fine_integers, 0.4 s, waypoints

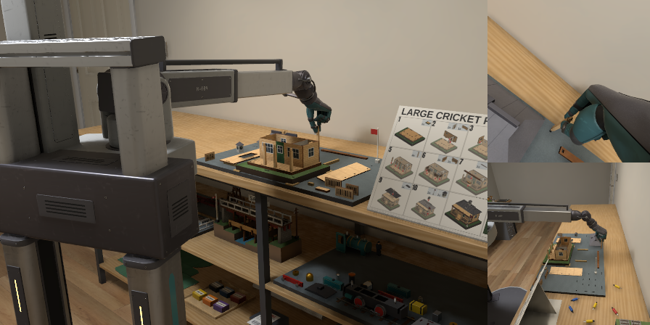R 916 -189 88, 1 0 -100, 92 -38 1, 0, tips 16 43 121, 16 61 122, 7 33 75, -8 28 65, -17 31 57. Base. Camera -1056 -818 550, 87 42 -27, 42 -91 -5
91589,-18950,8795,26060,17456,90,0,1571,4253,12116,1587,6106,12202,653,3347,7490,-810,2817,6465,-1720,3110,5712,0,0,0

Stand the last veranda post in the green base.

90262,-18460,15795,26154,17407,56,79,1594,4994,11807,1724,5348,12051,661,3271,7210,-808,2917,6316,-1646,3099,5797,22,61,0
